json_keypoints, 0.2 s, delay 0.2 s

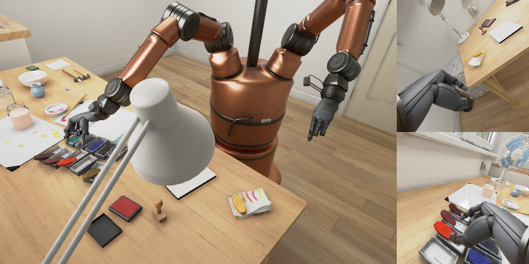R 526 -654 71, 56 -26 -79, -42 -91 1, 22, tips 12 15 104, 13 63 105, 5 37 62, -8 34 55. L 558 71 134, 4 -8 -100, -86 50 -8, 9, tips 12 -24 105, 13 -55 106, 5 -36 62, -8 -34 55. Camera 1192 -293 594, -81 3 -58, 2 100 3
{"right": {"points": [459.2, -622.7, 165.3, 535.2, -634.7, 70.8, 517.6, -673.1, 71.0], "thumb": [12.4, 15.1, 104.3], "index": [12.8, 63.2, 105.4], "middle": [5.4, 36.7, 62.0], "ring": [-8.3, 34.0, 55.4]}, "left": {"points": [552.9, 81.4, 253.4, 545.7, 78.6, 132.8, 570.8, 64.0, 135.1], "thumb": [12.2, -24.0, 104.9], "index": [12.8, -55.1, 105.7], "middle": [4.6, -36.4, 62.3], "ring": [-8.1, -34.0, 55.1]}}

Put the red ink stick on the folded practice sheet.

{"right": {"points": [485.2, -634.4, 150.8, 562.0, -648.1, 57.2, 543.8, -686.3, 57.5], "thumb": [12.6, 14.8, 104.1], "index": [12.6, 63.7, 105.3], "middle": [5.5, 36.7, 62.1], "ring": [-8.3, 34.0, 54.8]}, "left": {"points": [552.9, 81.5, 253.3, 545.9, 78.7, 132.7, 570.7, 64.2, 135.1], "thumb": [12.4, -24.0, 104.9], "index": [12.6, -54.2, 105.1], "middle": [4.5, -36.5, 62.5], "ring": [-8.1, -34.0, 54.6]}}
